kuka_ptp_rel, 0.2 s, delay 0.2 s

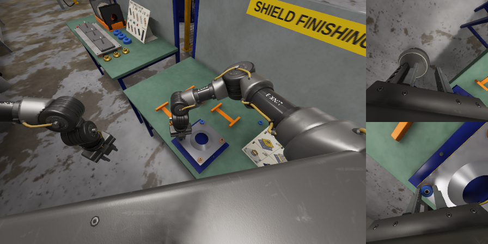R joints 75 5 -114 90 -65 -15 -5, 439 -56 80, 1 0 -100, 0 -100 0, 29. L joints 90 42 -118 132 -69 -18 51, 360 279 192, 0 0 -100, 82 -57 0, 42. Torso joints 941. Base. Head -10 58. Camera 115 -12 772, 52 -9 -85, -17 -98 0

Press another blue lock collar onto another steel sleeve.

R: PTP_REL {A1 0.41, A2 0.15, A3 0.30, A4 0.95, A5 -0.52, A6 -0.03, A7 0.74}
R: GRIP(0.5)
L: PTP_REL {A1 0.00, A2 0.00, A3 -0.03, A4 0.24, A5 -0.04, A6 -0.16, A7 0.23}
